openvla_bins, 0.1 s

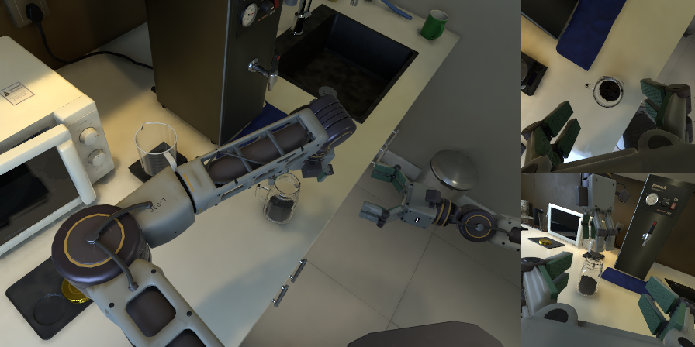R 248 34 864, -92 -32 23, 39 -72 57, 110. L 76 -1 852, -17 37 91, 98 -6 20, 104. Camera 876, 13 -57 -81

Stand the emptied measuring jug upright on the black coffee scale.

128 128 128 128 128 128 250 128 129 130 128 128 128 236
